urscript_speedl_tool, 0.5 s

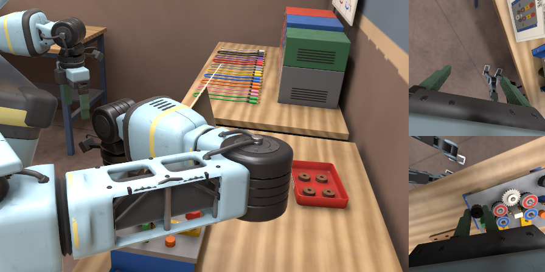R -141 517 665, 0 100 0, 28 0 96, 27. L -334 446 1033, 0 100 0, 62 0 -78, 110. Base. Camera 654, 2 45 89, 100 -6 0

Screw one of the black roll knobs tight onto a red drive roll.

speedl(in_tool([-0.036, 0.078, -0.056, 0.01, -0.01, -1.49]), a=5) # right
rq_move(255) # right
speedl(in_tool([0.000, 0.000, 0.000, 0.00, 0.00, 0.00]), a=5) # left
rq_move(0) # left
set_base([0.000, 0.000, 0.000])
